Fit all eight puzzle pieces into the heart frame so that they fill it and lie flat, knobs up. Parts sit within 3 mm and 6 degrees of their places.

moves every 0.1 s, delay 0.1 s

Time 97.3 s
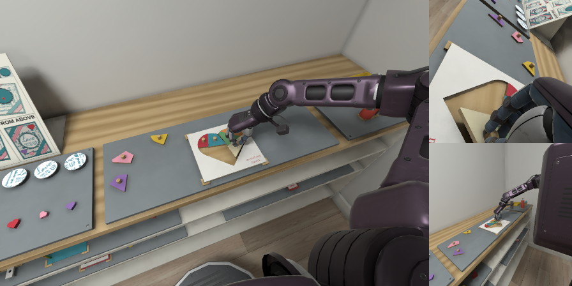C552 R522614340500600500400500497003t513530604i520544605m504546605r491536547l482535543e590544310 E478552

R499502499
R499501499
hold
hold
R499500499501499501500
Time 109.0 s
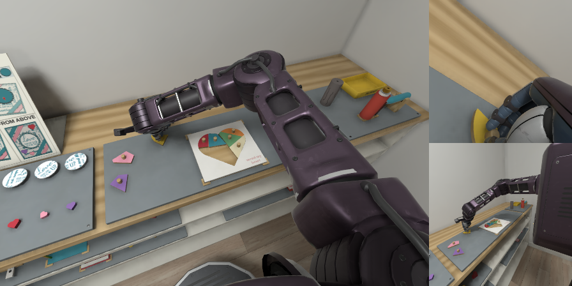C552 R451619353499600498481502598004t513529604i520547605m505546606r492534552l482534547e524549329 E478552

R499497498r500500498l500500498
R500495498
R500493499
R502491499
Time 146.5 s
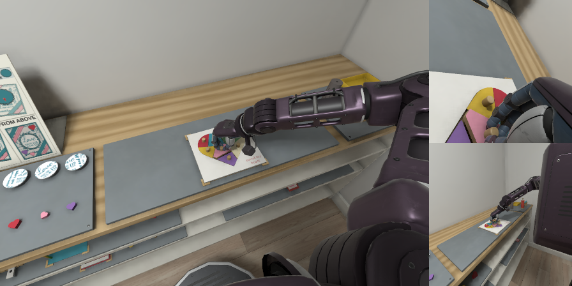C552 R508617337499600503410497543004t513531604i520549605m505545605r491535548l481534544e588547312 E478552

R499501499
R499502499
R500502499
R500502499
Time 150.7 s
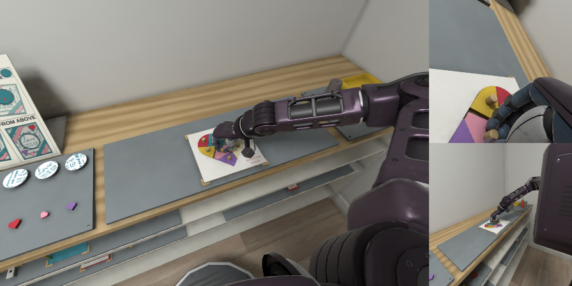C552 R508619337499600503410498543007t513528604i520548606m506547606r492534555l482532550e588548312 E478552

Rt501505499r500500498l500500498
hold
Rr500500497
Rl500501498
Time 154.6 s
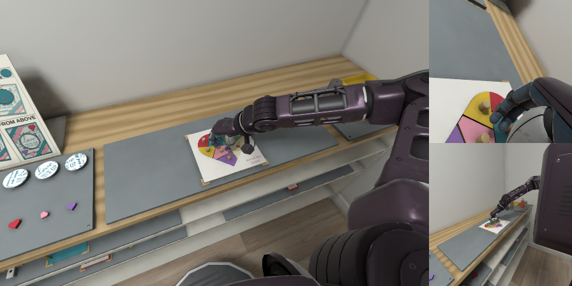C552 R507614337499600503410498544021t513522605i520556605m506556605r492533555l483533550e589546312 E478552

R499495499
hold
hold
R497494499t500488500i500512500m500512500e500503499
R493487498t500476500i500524500m500522500
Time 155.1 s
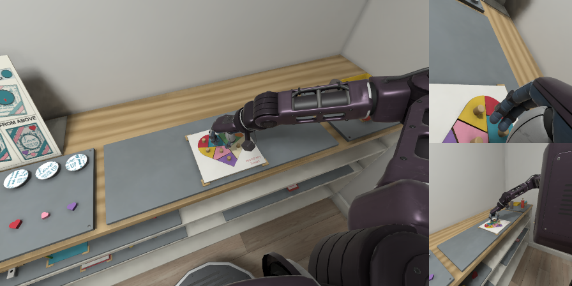C552 R507612337499600503410498544021t513522605i520556605m506556605r492533555l483533550e589545312 E478552

R488482495t500469499i500528500m500530500
R483479493m500523499
R478480491
R475480490499500499500i500504499
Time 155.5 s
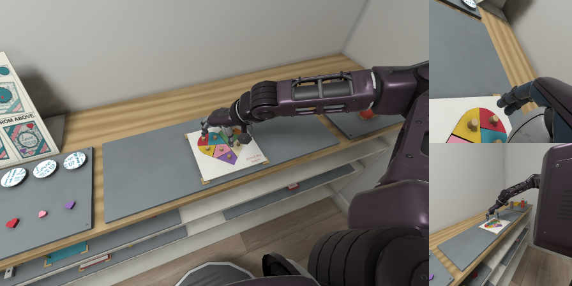C552 R502603335499600503410498544081t513492604i520586605m506587606r492533555l483533550e586541314 E478552

R471480490i500503499
R468481489
R466483487499500500500
R465484486499499500500e469485515
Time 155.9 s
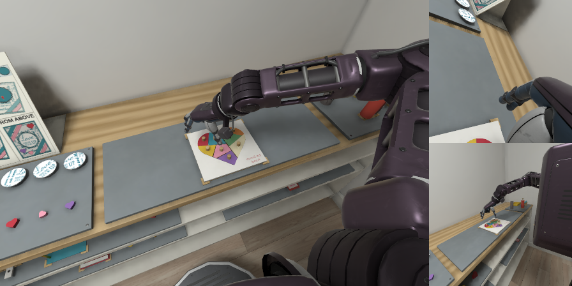C552 R491595331500600502410499544081t513490603i520589604m506589605r492533555l483533550e577537320 E478552

R464486486499499499500
R464489487499500499500
R464491487
R466493487499500500500
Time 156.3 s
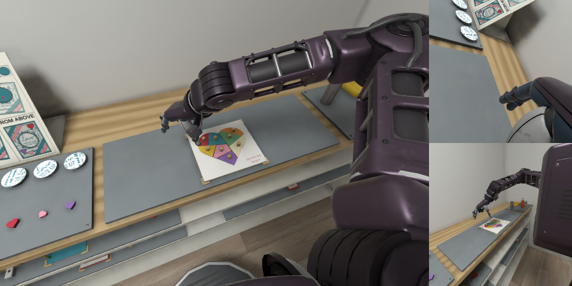C552 R479591326501600500410501544081t513490603i520589604m506589605r492533555l483533550e566532324 E478552

R470495488
R474497488499500500500
R479498490
R484499492
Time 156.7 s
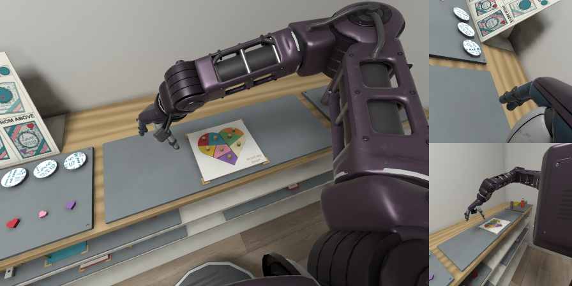C552 R467588322501600499410501544081t513490603i520589604m506589605r492533555l483533550e554531327 E478552

R488499495500499500500
R493499497e492496500
R496499498
hold
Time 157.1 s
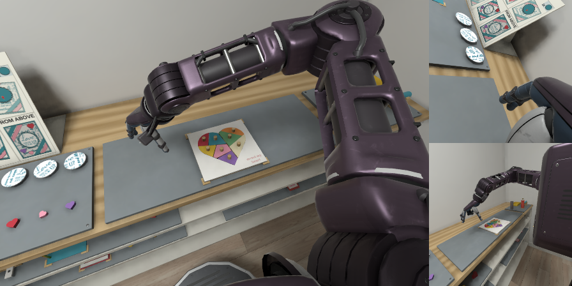C552 R462588320501600498410502543081t513490603i520589604m506589605r492533555l483533550e548530328 E478552

hold
hold
R500500499
hold
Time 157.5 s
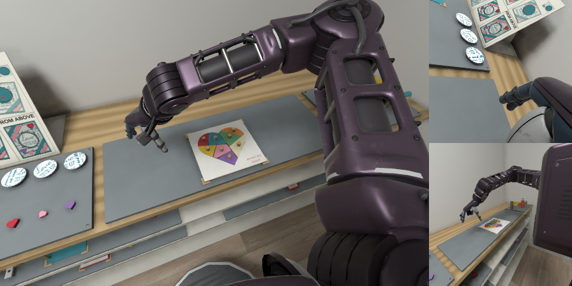C552 R462588320501600499410502543081t513490603i520589604m506589605r492533555l483533550e548530328 E478552

hold
hold
hold
hold
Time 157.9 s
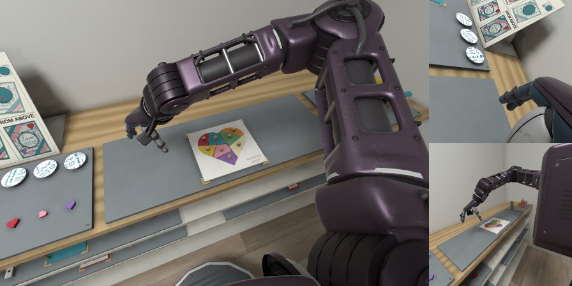C552 R462588320501600499410502543081t513490603i520589604m506589605r492533555l483533550e548530328 E478552

done
